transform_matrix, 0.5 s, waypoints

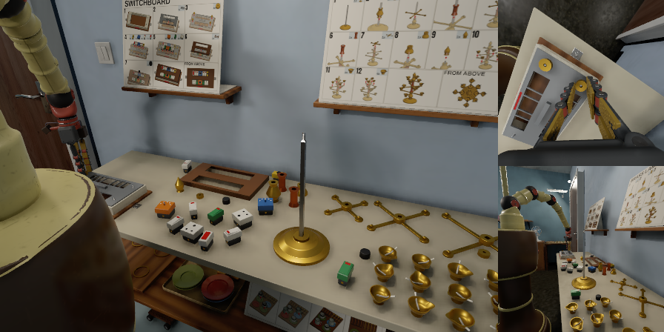R 603 404 66, 0 0 -100, 91 41 0, 24. Base. Camera -256 -534 593, 85 28 -45, 29 -96 -5
matrix: -0.415 0.910 0.000 0.603 0.910 0.415 -0.004 0.404 -0.003 -0.002 -1.000 0.066; gripper: 0.024
base: 0.000 0.000 0.000

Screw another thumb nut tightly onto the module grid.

matrix: 0.357 0.934 -0.002 0.601 0.934 -0.357 -0.005 0.404 -0.006 0.000 -1.000 0.063; gripper: 0.015
base: 0.001 0.001 0.000
